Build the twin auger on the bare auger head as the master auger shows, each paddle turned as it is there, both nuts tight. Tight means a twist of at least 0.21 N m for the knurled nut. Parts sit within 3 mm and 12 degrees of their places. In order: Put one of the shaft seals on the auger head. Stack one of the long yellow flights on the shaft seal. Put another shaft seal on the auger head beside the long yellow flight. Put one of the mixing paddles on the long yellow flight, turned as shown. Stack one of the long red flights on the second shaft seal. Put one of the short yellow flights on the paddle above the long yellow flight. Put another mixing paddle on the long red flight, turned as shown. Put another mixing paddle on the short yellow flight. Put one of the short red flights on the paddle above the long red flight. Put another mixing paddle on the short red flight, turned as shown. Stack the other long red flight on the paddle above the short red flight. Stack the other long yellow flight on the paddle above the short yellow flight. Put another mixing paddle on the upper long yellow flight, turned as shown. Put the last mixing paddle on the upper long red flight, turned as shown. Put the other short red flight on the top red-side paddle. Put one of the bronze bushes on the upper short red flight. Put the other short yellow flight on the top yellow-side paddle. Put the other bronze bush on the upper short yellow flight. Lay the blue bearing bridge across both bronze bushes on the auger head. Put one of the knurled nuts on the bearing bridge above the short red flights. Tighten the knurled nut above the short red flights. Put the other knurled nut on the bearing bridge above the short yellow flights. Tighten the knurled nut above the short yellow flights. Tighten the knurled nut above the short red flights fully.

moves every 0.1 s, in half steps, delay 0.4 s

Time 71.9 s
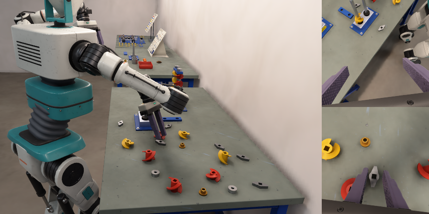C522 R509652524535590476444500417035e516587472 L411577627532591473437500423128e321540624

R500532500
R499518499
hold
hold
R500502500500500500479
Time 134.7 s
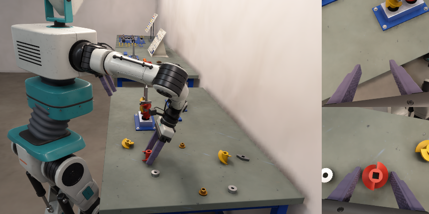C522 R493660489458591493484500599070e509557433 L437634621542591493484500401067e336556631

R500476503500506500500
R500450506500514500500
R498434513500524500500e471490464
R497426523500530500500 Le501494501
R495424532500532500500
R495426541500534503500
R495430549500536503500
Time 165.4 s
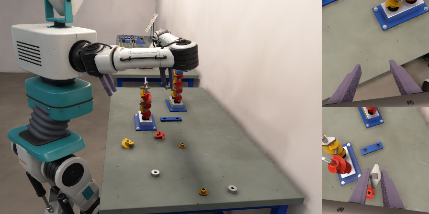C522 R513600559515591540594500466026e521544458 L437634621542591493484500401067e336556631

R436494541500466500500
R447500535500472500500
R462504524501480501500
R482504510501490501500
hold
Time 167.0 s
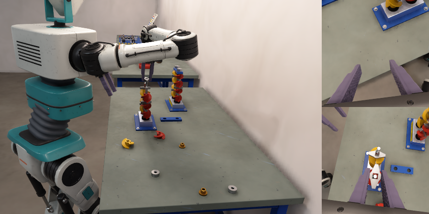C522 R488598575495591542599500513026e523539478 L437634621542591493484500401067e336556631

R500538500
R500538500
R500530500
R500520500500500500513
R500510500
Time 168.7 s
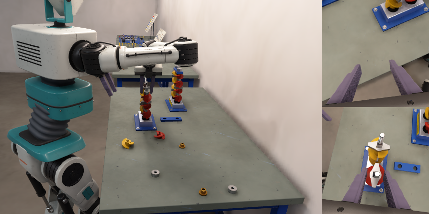C522 R488614573495591542599500513039e524545477 L439635619542590493484500401067e337556631

R538520404 L540500413500502492500e558516499
R538520404499498499500 L535498410500502492500e554522498
R540522404499496499500 L529496407497502491500e551526495
R540522407 L523494407497502491500e557526489
R542522408 L525494408497502491500
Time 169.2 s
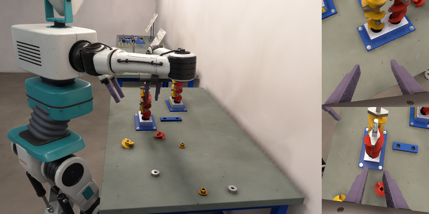C522 R496615548494590542599500513036e517551446 L452637599548587491483500402072e352560632

R543524407e423522439 L532492410497502491500
R543524407499498501500e425520447 L543490415497502491500
R542524408e431520458 L554490421499502493500
R543526407499498499500 L567490431499502493500
R543526407499498499500 L574492441499500490500
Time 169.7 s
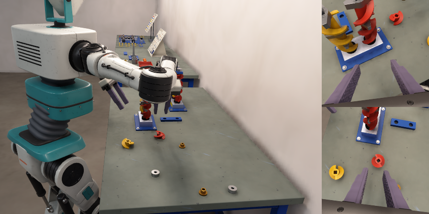C522 R506620524494590542599500515036e496558419 L460635576554583490481500402072e368567630

R543526407e458506483 L580496450499500490500e565516458
R543526410499498499500e466508488 L585504455497502491500e561512457
R543526410e475508491 L585518461497502491500e553520454
R542528408497498500500e484506496 L582532467499502490500e544528454
R542528408e493506499 L578546474499502490500
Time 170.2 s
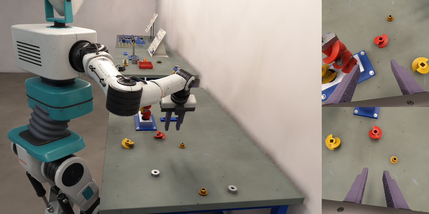C522 R519628495493590542599500517036e477563408 L477633553561578488480500402072e390574620

R543528410500498500500e501506501 L569554479499502490500
R543530410e506506503 L554548486499502493500
R543534410499498499500e514506506 L535538493
R542536411e523504509 L517522497500500497500
R539540417e525508512 L504508501
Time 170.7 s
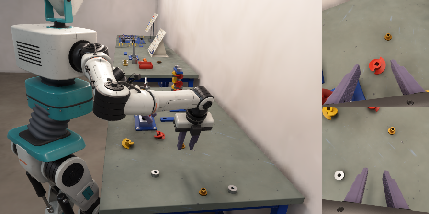C522 R531635470492591542598500518036e471565406 L500639542566573485478500402072e405580607

R527540439e525510512
R517538466497498500500e520510511
R509524486e513508507
hold
hold
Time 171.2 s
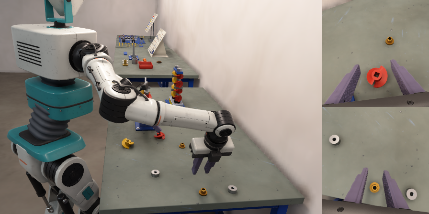C522 R542645445491590542598500520036e476567408 L509647539569571484478500403072e408585600

hold
L500518500
L500536500
L500548500
L500550500
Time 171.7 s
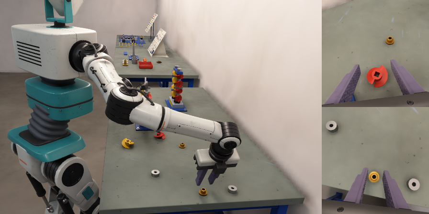C522 R545650440491591541598501521036e479569409 L508647540569571484478500403072e408585600

L500534500
L500514500
L500504500
hold
L500500500500500500471
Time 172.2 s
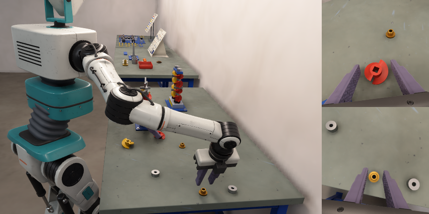C522 R545650440491591541598500521036e478569409 L509656540569571484478500403072e407591598

hold
hold
hold
hold
hold
hold
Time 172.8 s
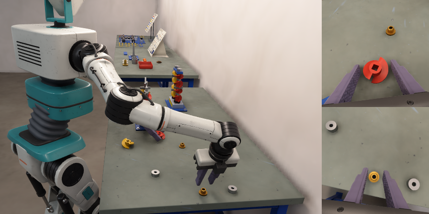C522 R545650440491591541598500520036e478569409 L509659540569571484478500403072e407592597

hold
L496474499
L486446497
L465430495e493466535
L445426492e486462542
L431426490e478472541
L425430489e474478537
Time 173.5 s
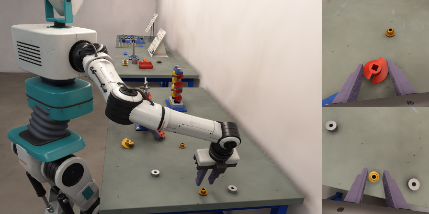C522 R545650440491591541598500520036e478569409 L508655539569570484478500403055e406591598

L424434491e477476534
L428432492499504501500
L438424500499514501500
L453416510501526501500
L480414525501532501500
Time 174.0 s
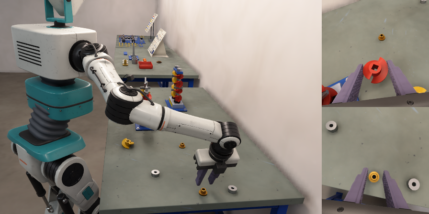C522 R545650440491591541598501521036e478569409 L491635537569570484478500403055e401583608

L510416538499534501500e463410539
L534422546499534501500
L546428553500532500500
L549436561499532499500
L546444570499532499500
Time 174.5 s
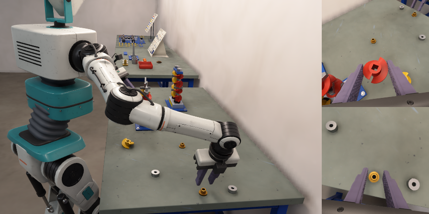C522 R545650440491591541598500521036e478569409 L478615540566571474462501407055e393568620

L530462579500532497500
L511478582501532499500
L494494571500526500500
L485506548500518500500
L490508524501510499500
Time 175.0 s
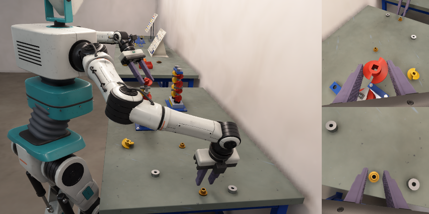C522 R545650440491591541598500521036e478568409 L490595558552571452433500426055e389555624

hold
L500502500
hold
R500502500
R500518500 L500506500
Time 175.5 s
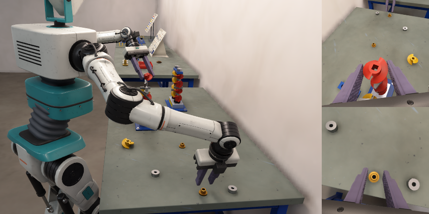C522 R545650440491591541598500521036e478568409 L489594572543570443420500439055e387560624

R499532499 L500512497
R499536499 L500516497
R500532500500500497473 L500518500
R500518500 L501526501
L500536500
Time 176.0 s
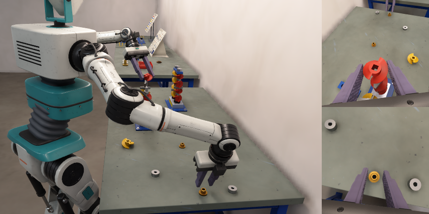C522 R545653440491591541598501520036e479569409 L489596571543571444420500439055e387560624

L500540500
L499536501
L499534501
L500536503501500501512
L500538503
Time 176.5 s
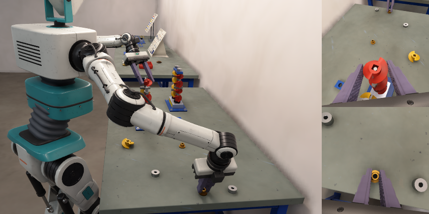C522 R544658440492591541598499520017e480570410 L489602571543571444420500439055e387563624

hold
hold
L499498499
hold
hold
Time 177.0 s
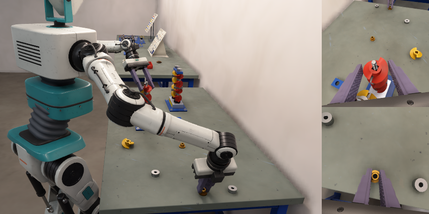C522 R544658440492591541598499520017e479570410 L489610571543570444421500439060e386568624

R496476510 L513486485
R491452523 L524474465500502500500
R480442545e477484486 L520474441500504500500
R471442568e472488486 L511484422500504500505
R467442580501498501500e479490490 L494504417500506500500
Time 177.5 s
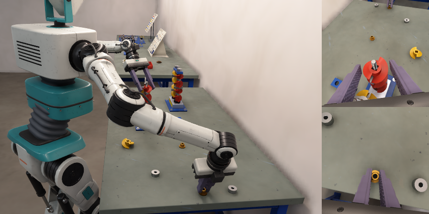C522 R544658440492591541598499520017e480570410 L489610571543571444420500439067e387568624

R464446583e489490494 L478526418500508500500
R464450583e493488496 L467536421499508499500
R465452585e497490497 L462542425499506499500
R464452586501498501500e507494501 L460544428500506500500
R464454586e517492506 L460548430500508500500
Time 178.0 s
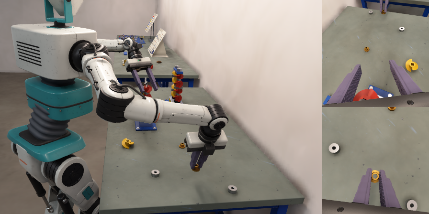C522 R537642457492591541598499521017e473566407 L492607552540571442418500443067e395565620

R464454586e523494509 L461550432500508500500
R463456587e527494510 L461554435500508500500
R464456586e532496513 L464562440500508500500
R464456586501498501500e542492517 L466568446500508500500
R463456587e551492526 L473576456500506500500
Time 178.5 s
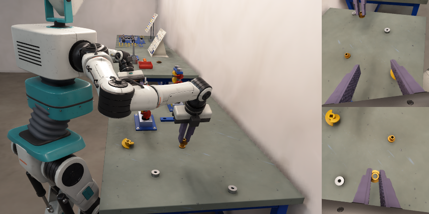C522 R527629481491591541598500522017e474563406 L481620531536571439414500449072e396570618

R463458587500498500500 L479578467499506501500
R465458587 L487566482500506500500
R463460587 L493550493
R464460589 L499526499
R464460589503498500500 L500508500
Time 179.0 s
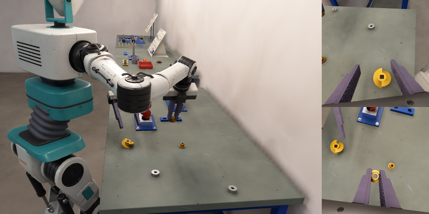C522 R517616505491591540597500523017e485561411 L472638516532571437411500455072e398579613

R461462589
R461462589501498501500
R463464590
R463466590
R464468592e540464598
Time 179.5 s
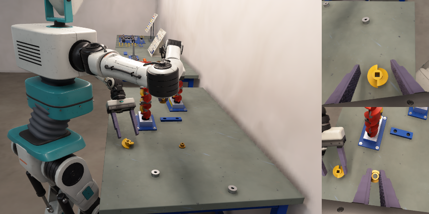C522 R507605530491591540597499524017e504555426 L471648515531571436410500457072e398586610

R462472593
R462478593
R463486590503498500500
R468496573
R477504551
